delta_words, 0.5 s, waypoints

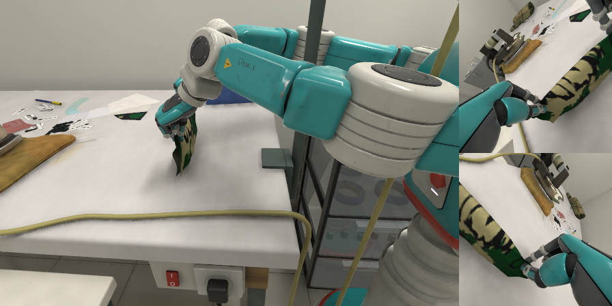R -101 194 515, -1 100 -6, -100 -1 3, 0, tips 10 20 81, 12 29 81, 4 30 43, -6 28 38, -14 28 34. L -95 193 373, 1 98 19, 100 1 -7, 0, tips 10 -29 83, 11 -38 83, 4 -29 43, -6 -28 38, -14 -27 35. Camera 1058, -2 52 85, 100 3 0

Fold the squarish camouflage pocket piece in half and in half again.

R right 6 down 3 near 1 tipaway 1 cw 3 tipleft 5t501507499i501495498m500500500r500499501l500500500 L down 2 near 2 tipaway 1 cw 2 tipleft 5t501488495i502510496m500500500r500500500l500500500
